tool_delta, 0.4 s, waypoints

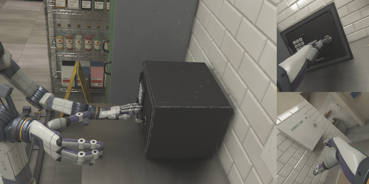R -59 470 485, 93 -1 38, 38 -3 -92, 96, tips 15 -12 123, 21 106 124, 4 106 125, -13 107 122, -28 104 102. L 39 890 959, 70 70 -12, -71 66 -25, 34, tips 56 -104 74, 27 -148 91, 5 -157 97, -18 -152 87, -40 -121 88. Base. Camera 963, 6 58 81, 99 -11 0

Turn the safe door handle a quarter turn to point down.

R498502504500500500500 L524517521497526475495t500500500i500505506m499506508r499509513l499498497 B500501500
